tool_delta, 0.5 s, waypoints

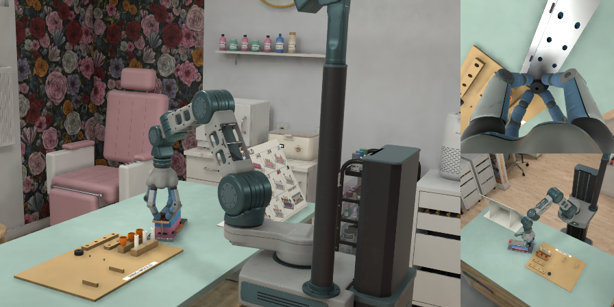R -211 582 1845, 0 100 0, 87 0 -49, 30, tips 0 -24 157, 24 0 157, 0 25 157, -23 0 156. Base. Camera 1522, 1 20 98, 100 -3 0

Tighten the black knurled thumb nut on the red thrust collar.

R500500499500500437502t500499500i501500500m500501500r499500500 B500500500
